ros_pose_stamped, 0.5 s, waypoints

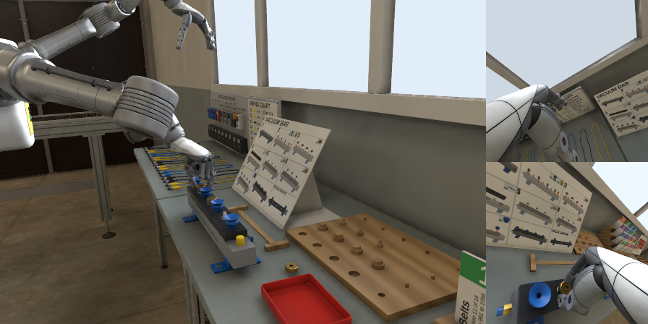R 521 -310 96, 0 0 -100, 61 -79 0, 12, tips 15 31 134, 17 69 136, 7 48 68, -11 46 60. L 674 -29 505, 0 0 -100, -100 0 0, 104, tips 9 10 133, 25 -112 135, 6 -113 135, -11 -113 131. Camera 86 -1241 415, 51 82 -24, 84 -54 -5
right_pose: {position: {x: 0.5211, y: -0.3098, z: 0.0957}, orientation: {x: -0.946, y: -0.325, z: -0.002, w: 0.001}}
right_gripper: {position: 0.0118}
right_thumb: {thumb_x: 0.0153, thumb_y: 0.0307, thumb_z: 0.1340}
right_index: {index_x: 0.0168, index_y: 0.0693, index_z: 0.1357}
right_middle: {middle_x: 0.0070, middle_y: 0.0481, middle_z: 0.0677}
right_ring: {ring_x: -0.0110, ring_y: 0.0464, ring_z: 0.0604}
left_pose: {position: {x: 0.6744, y: -0.0293, z: 0.5049}, orientation: {x: 0.707, y: -0.707, z: -0.002, w: 0.000}}
left_gripper: {position: 0.1037}
left_thumb: {thumb_x: 0.0088, thumb_y: 0.0099, thumb_z: 0.1331}
left_index: {index_x: 0.0249, index_y: -0.1125, index_z: 0.1348}
left_middle: {middle_x: 0.0065, middle_y: -0.1126, middle_z: 0.1353}
left_ring: {ring_x: -0.0114, ring_y: -0.1132, ring_z: 0.1313}

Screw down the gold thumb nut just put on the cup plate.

right_pose: {position: {x: 0.5202, y: -0.3089, z: 0.0949}, orientation: {x: -0.970, y: -0.243, z: 0.004, w: -0.004}}
right_gripper: {position: 0.0000}
right_thumb: {thumb_x: 0.0153, thumb_y: 0.0366, thumb_z: 0.1328}
right_index: {index_x: 0.0178, index_y: 0.0612, index_z: 0.1336}
right_middle: {middle_x: 0.0070, middle_y: 0.0481, middle_z: 0.0683}
right_ring: {ring_x: -0.0110, ring_y: 0.0456, ring_z: 0.0611}
left_pose: {position: {x: 0.6737, y: -0.0292, z: 0.5058}, orientation: {x: 0.707, y: -0.707, z: -0.001, w: 0.000}}
